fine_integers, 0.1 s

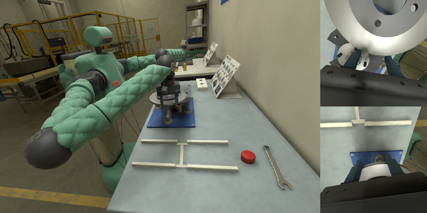R 595 -322 198, -4 11 -99, -97 -25 1, 60. L 541 -103 198, 4 -12 -99, -97 -23 -1, 61. Base. Camera 729 -973 535, -24 86 -45, 97 21 -12
59513,-32152,19760,-24281,18833,1498,6036,54101,-10312,19786,24062,-19036,1566,6073,0,0,0

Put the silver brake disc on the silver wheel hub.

59709,-28421,20078,-24186,18436,1844,5968,54546,-8433,20226,23912,-18757,1908,5970,1,0,1
